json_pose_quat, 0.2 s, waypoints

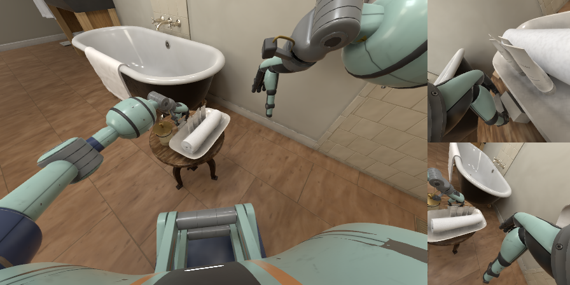R 458 -181 771, 0 0 -100, 100 0 0, 96, tips 15 -12 123, 21 106 124, 4 106 125, -13 107 122. L 716 100 489, 15 15 -98, -72 69 -1, 31, tips 15 -14 124, 15 -77 126, 6 -44 74, -10 -40 66. Camera 121 -8 1003, 64 -7 -77, -10 -99 0
{"right": {"position": [0.458, -0.181, 0.771], "rotation": [0.000, 0.707, 0.707, -0.001], "gripper": 0.096, "thumb": [0.015, -0.012, 0.123], "index": [0.021, 0.106, 0.124], "middle": [0.004, 0.106, 0.125], "ring": [-0.013, 0.107, 0.122]}, "left": {"position": [0.716, 0.100, 0.489], "rotation": [0.098, -0.391, 0.915, 0.038], "gripper": 0.031, "thumb": [0.015, -0.014, 0.124], "index": [0.015, -0.077, 0.126], "middle": [0.006, -0.044, 0.074], "ring": [-0.010, -0.040, 0.066]}}

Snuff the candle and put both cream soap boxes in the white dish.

{"left": {"position": [0.716, 0.100, 0.490], "rotation": [0.099, -0.392, 0.914, 0.036], "gripper": 0.014, "thumb": [0.016, -0.023, 0.124], "index": [0.016, -0.066, 0.124], "middle": [0.006, -0.044, 0.072], "ring": [-0.010, -0.040, 0.064]}}
